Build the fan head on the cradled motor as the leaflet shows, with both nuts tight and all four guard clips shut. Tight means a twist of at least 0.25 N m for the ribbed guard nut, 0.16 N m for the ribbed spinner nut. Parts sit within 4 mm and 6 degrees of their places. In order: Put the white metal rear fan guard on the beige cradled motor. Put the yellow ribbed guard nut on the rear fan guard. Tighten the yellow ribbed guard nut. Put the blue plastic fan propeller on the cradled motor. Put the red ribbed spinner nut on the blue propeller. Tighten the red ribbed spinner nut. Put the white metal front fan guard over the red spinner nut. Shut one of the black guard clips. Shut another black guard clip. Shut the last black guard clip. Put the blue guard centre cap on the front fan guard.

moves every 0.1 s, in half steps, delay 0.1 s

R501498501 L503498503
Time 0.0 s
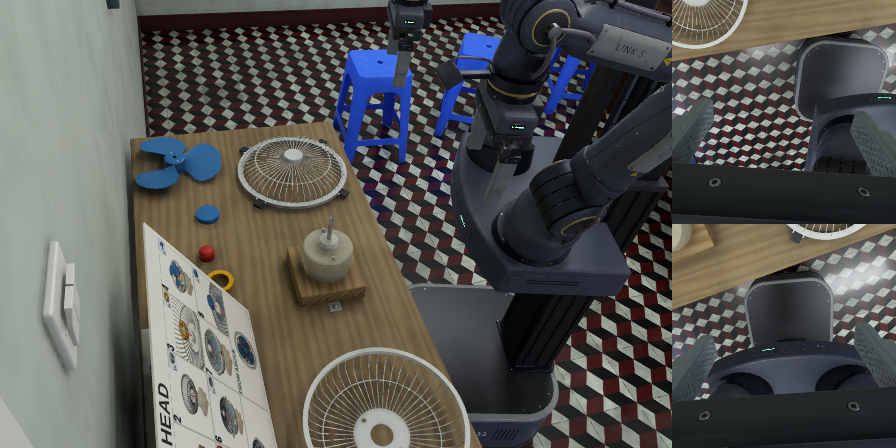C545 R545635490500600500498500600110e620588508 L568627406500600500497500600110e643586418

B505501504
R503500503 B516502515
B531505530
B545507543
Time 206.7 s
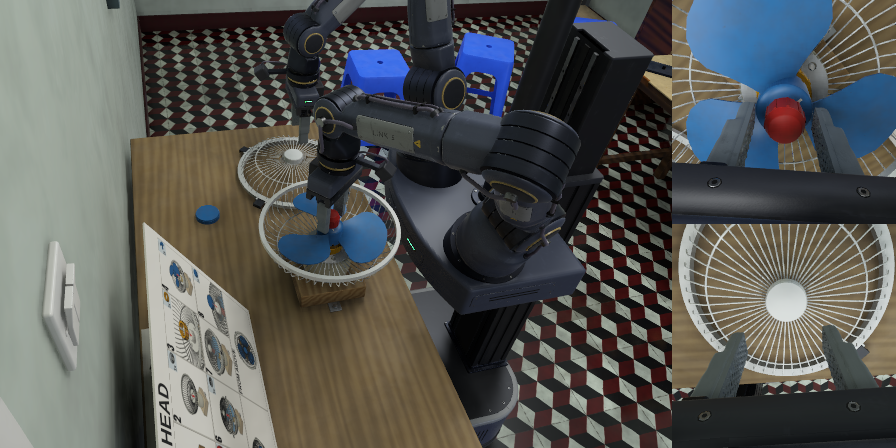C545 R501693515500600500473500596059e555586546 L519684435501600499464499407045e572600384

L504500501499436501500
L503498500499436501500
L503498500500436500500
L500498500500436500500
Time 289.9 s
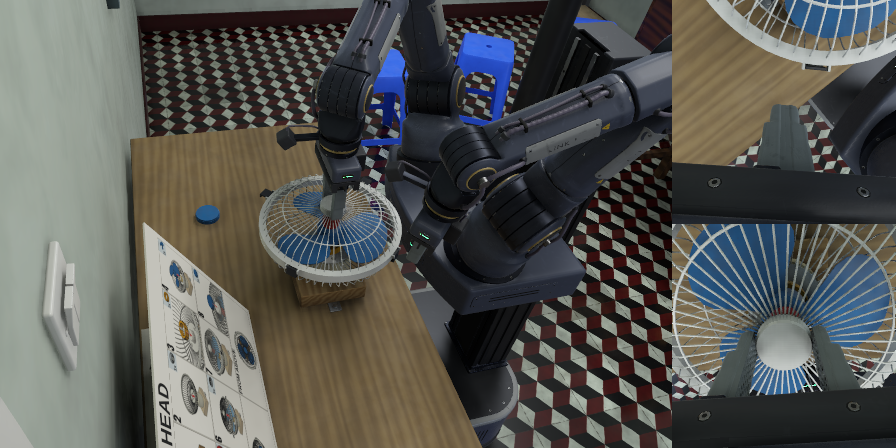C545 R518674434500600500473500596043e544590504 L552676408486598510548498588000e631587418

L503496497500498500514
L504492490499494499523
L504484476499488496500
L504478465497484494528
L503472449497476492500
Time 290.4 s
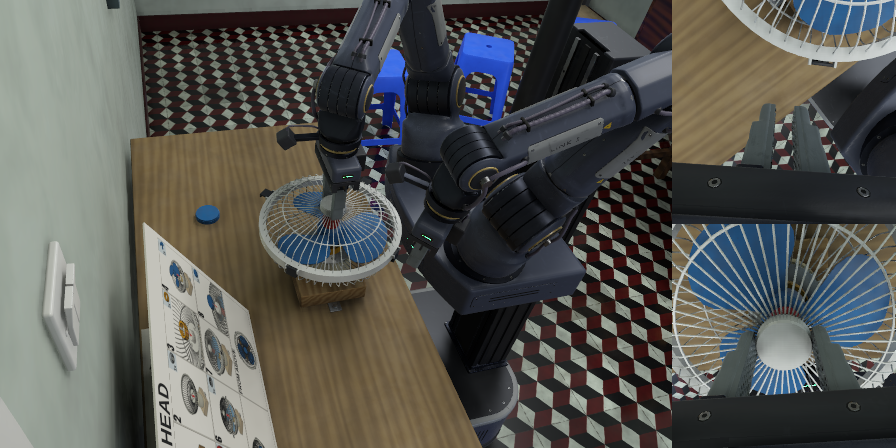C545 R518674434500600500473500596043e544590504 L552673404487599509543497590028e630587419

L503466441496470490511
L504466436496470490500
L505464435496470490510
L504464434496468490500
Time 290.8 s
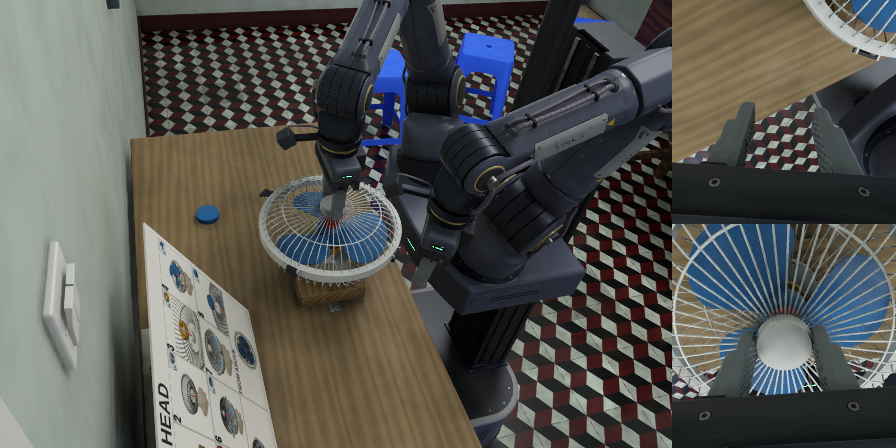C545 R518674434500600500473500596043e544590504 L553667391492600505524497597052e626586418

L503464432496468490500
L504470445494474492500
L505474458496480493500
L504482473497486497500
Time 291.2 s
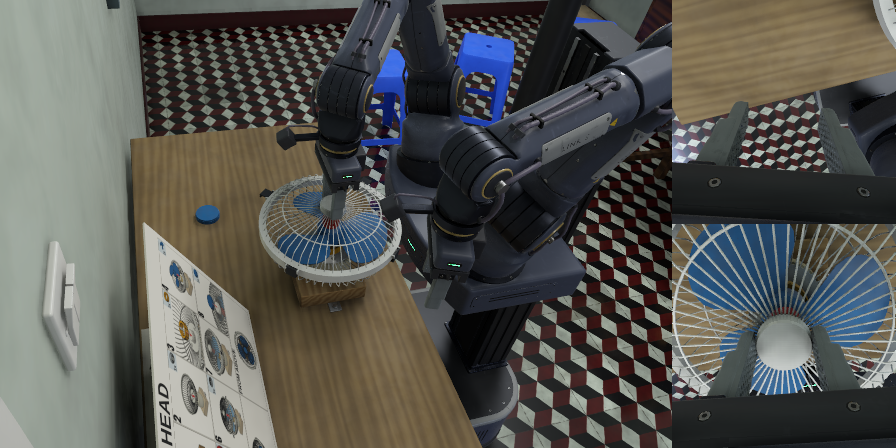C545 R518674434500600500473500596043e544590504 L554660377499600501502499600055e622585414

L503488483499492499500
L503494494499496499500
hold
hold
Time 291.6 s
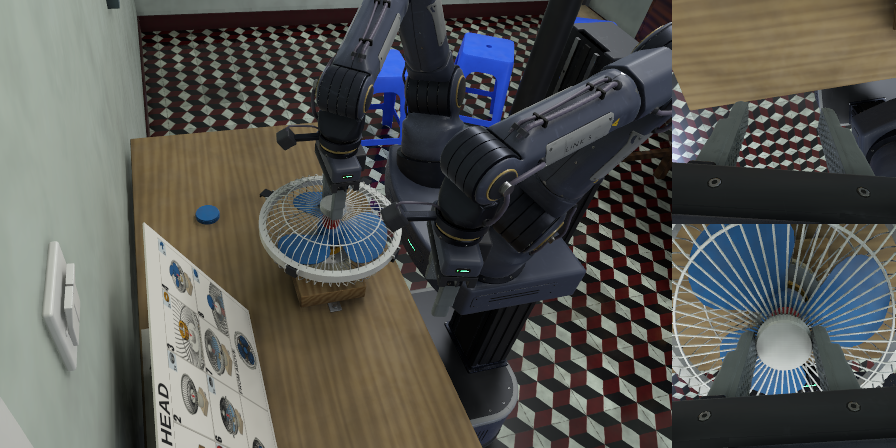C545 R518674434500600500473500596043e544590504 L554658375500600500497500600055e621585414

R503498503500500500514
R503498503500500500512
hold
hold
hold
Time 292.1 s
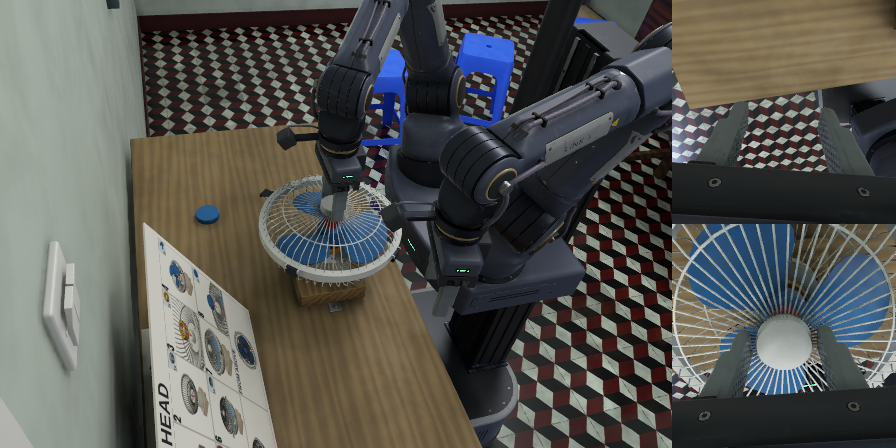C545 R518674434500600500473500596055e544590504 L554658375500600500498500600055e621585414

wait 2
R501492504
R503484503
R501470501
R503462503500498500500
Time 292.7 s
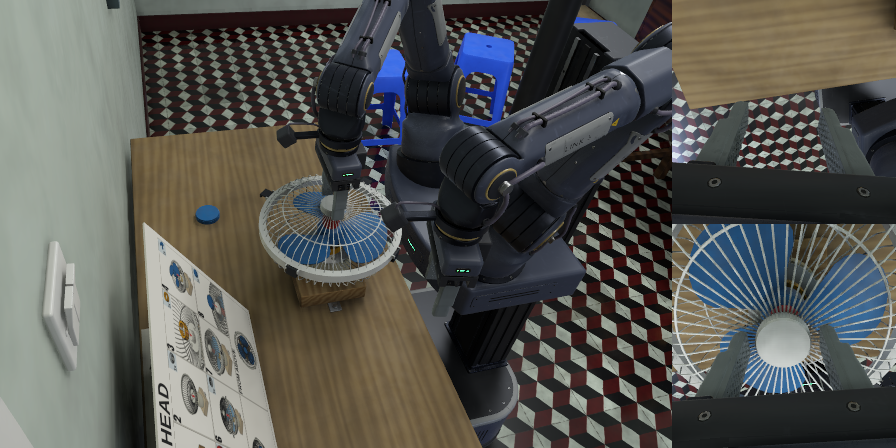C545 R519672434500600501473500596055e544590505 L554658375500600500498500600055e621585414

R504470507499490501500
R507484513496480504460
R511496525494472506460
R519498535494470506460
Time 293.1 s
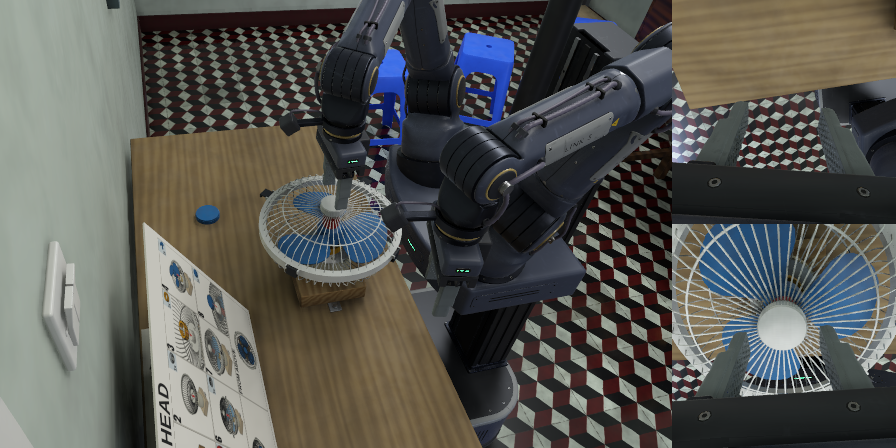C545 R520667437498600498461501592055e546588510 L554658375500600500498500600055e621585414

R527498547496470504500
R531500554496470504460
R531500556493468504500
R531500556493468504500
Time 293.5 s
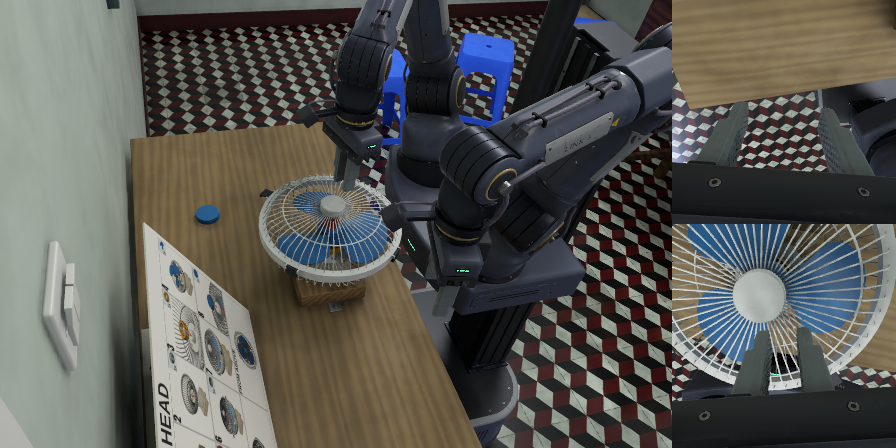C545 R525668445496600494444502583015e550585522 L554658375500600500498500600055e621585414

R533502558494470506500
R533506558496472507500
R533514561496472507500
R534522562496472507500
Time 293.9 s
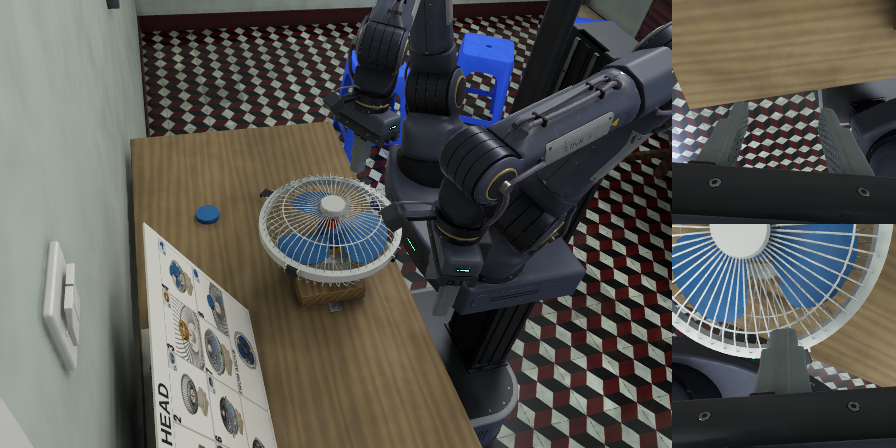C545 R531669457493599489427503568000e556584536 L554658375500600500498500600055e621585414

R531530554496472507500
R524536541496474507500
R516538527496480507500
R509536514496488504500
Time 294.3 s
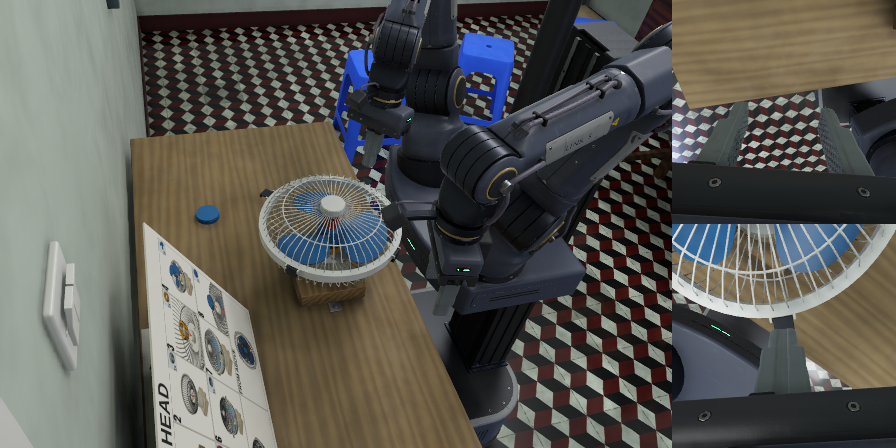C545 R537677468490598483414500552000e561584545 L554658375500600500498500600055e621585414

R504528507499494501500
R503520503500496500500
hold
hold
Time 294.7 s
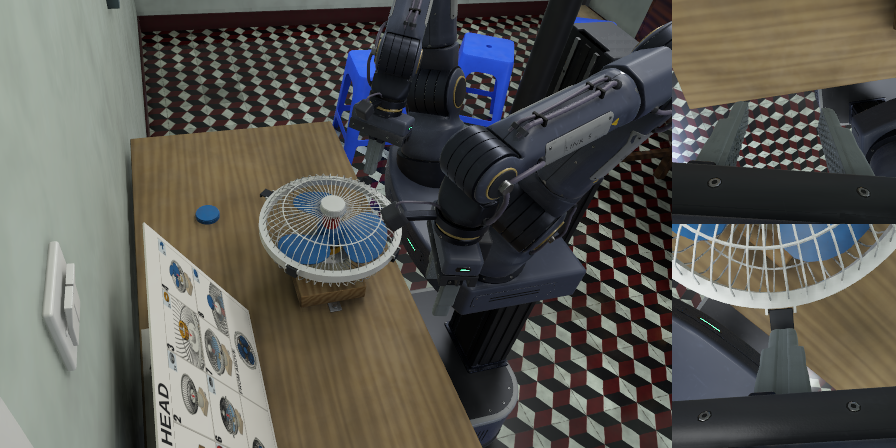C545 R537681468490598482413500549000e560584544 L554658375500600500498500600055e621585414

hold
R499502501
R499506501
R500510503
R500510503
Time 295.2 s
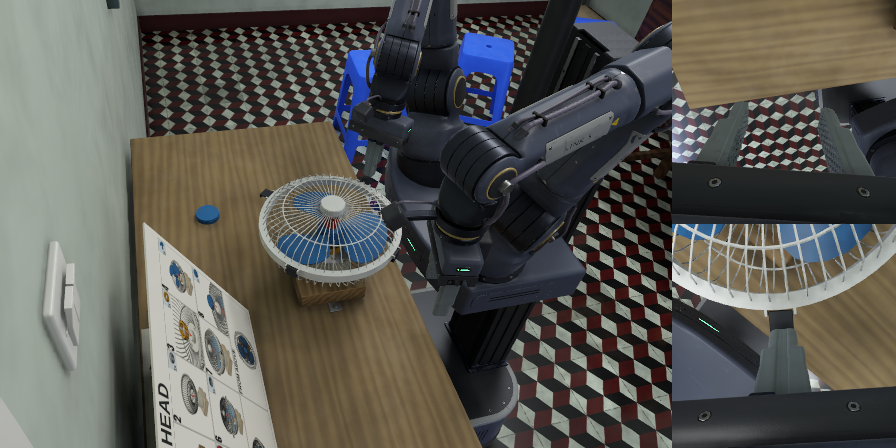C545 R537682468490598482413500549000e559584544 L554658375500600500498500600055e621585414

R500508500
R500508500
R501510501
R500510503
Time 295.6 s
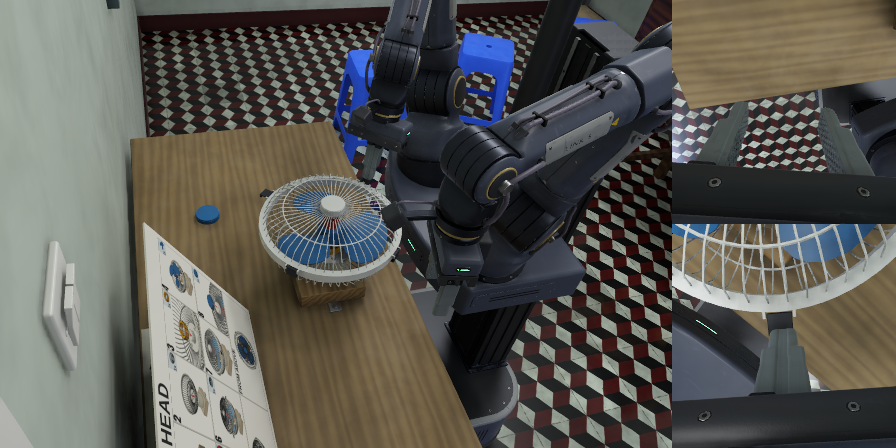C545 R537684468490598482413500549000e559584542 L554658375500600500498500600055e621585414

R501510501
R500512500
R499510499
R499508499
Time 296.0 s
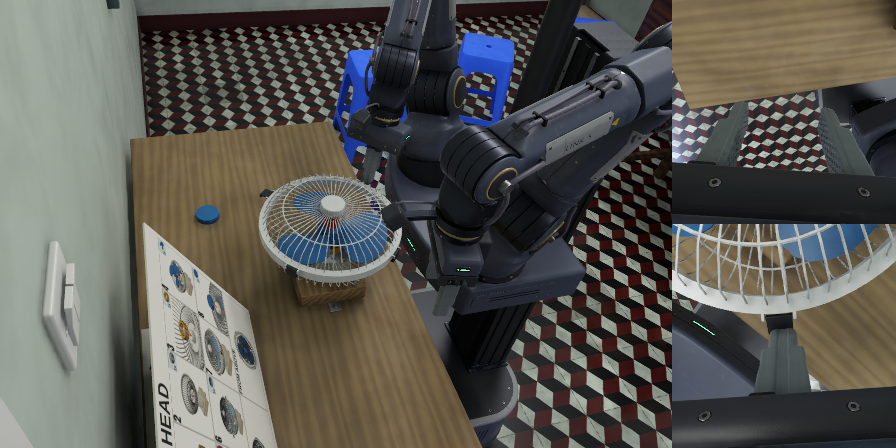C545 R537686468490598482413500549000e557584541 L554658375500600500498500600055e621585414

R500506497
R500504497
R499502496
R497502494499502501500
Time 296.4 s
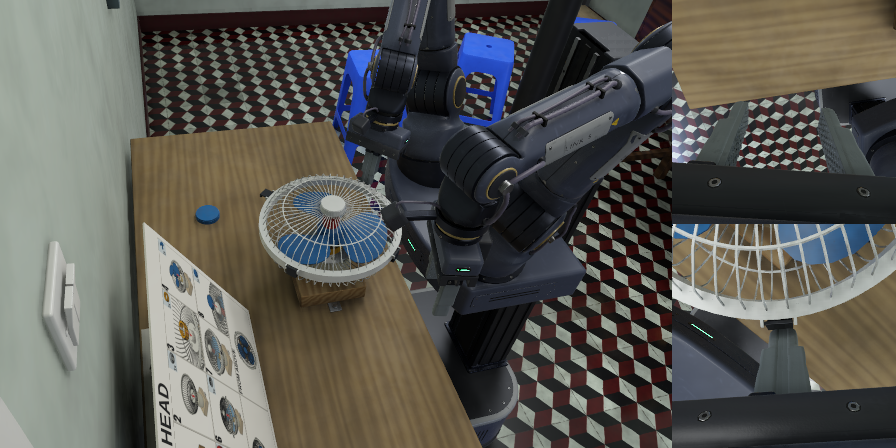C545 R536687467490598482413500549000e556584539 L554658375500600500498500600055e621585414

R499502496
R500500497
R499500499
R499500499
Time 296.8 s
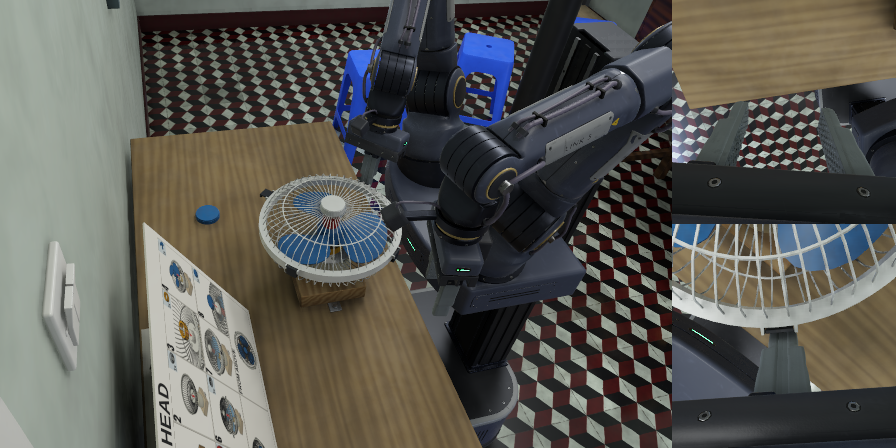C545 R536688466489598482413500550000e556584538 L554658375500600500498500600055e621585414

hold
hold
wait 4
R500500497
hold
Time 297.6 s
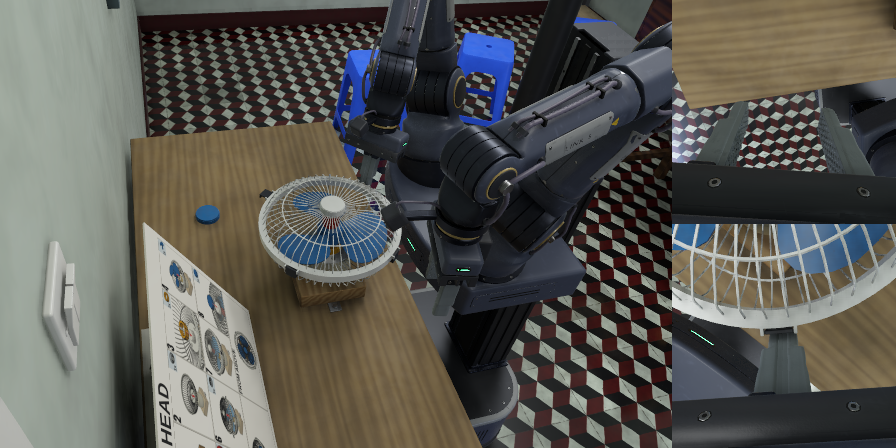C545 R536688466489598482413500550000e556584538 L554658375500600500498500600055e621585414

hold
hold
R501494501
R506490506
R509484514500498500500
